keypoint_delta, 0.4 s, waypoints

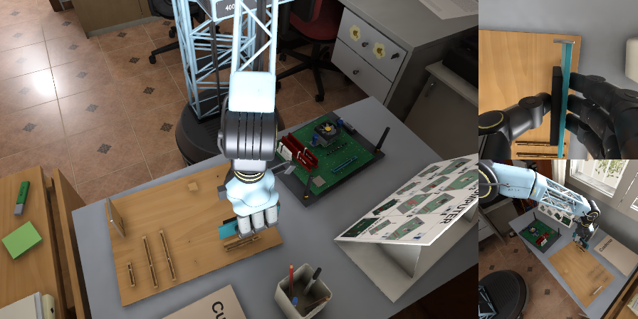R 14 674 352, 0 100 0, 38 0 -93, 12, tips 0 -18 175, 30 17 178, 0 17 178, -30 17 178. Camera 1552, -1 79 61, 100 1 0

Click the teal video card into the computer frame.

R597440572504499490498500514t500522489i500487495m500488496r500486495
